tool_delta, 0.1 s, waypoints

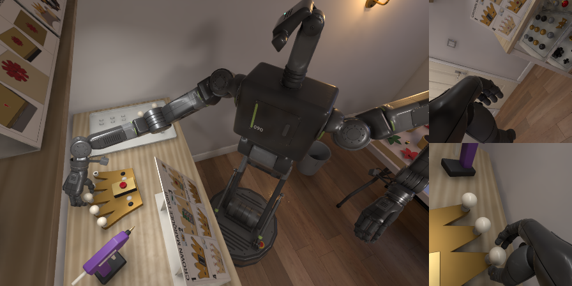R -478 839 413, 0 100 0, -25 0 -97, 39, tips 15 20 124, 24 73 126, 6 74 125, -10 40 65, -22 40 58. L 566 734 258, 4 89 -45, 94 11 32, 60, tips 15 -9 124, 21 -84 125, 4 -84 125, -12 -85 122, -27 -84 111. Base. Camera 896, 4 75 66, 100 -5 0

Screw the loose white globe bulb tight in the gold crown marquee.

R501500499499500485499t500500500i500501499m500501500r500500500l500500500 L499500501t500500500i500500500m500500500r500498500l499497498 B500500500
